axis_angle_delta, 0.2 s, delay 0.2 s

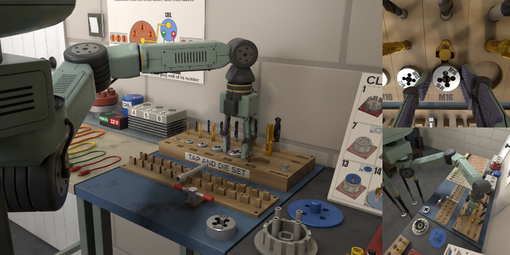R 794 -14 55, 0 0 -100, 1 -100 0, 50. Base. Camera -40 -521 416, 75 59 -30, 62 -78 1

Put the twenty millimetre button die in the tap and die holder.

position: -0.2 -0.2 1.4; rotation: -0.92 -0.26 0.28 0.1
base: 0.0 0.0 0.0
